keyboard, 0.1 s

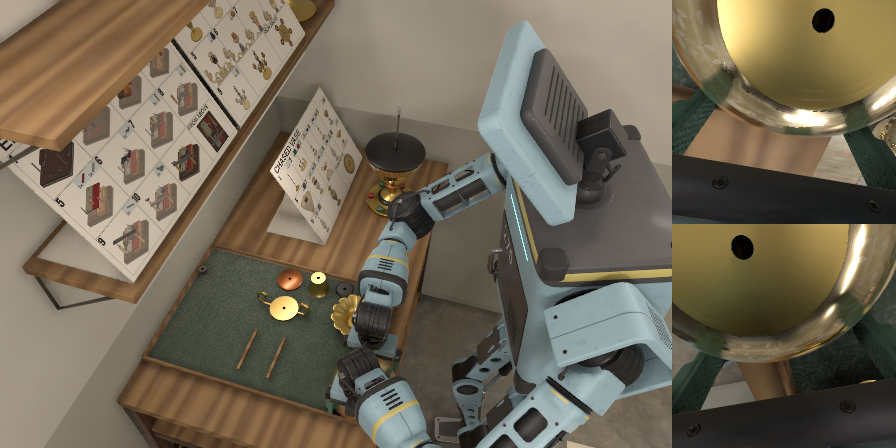R 76 1244 673, 2 100 7, -95 0 31, 110. L 32 1244 531, -2 100 -6, 96 0 -30, 110. Base. Camera 1274, -1 74 67, 100 1 0

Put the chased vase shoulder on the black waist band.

R> d1 w1 x1 L> a1 r1 s1 x1
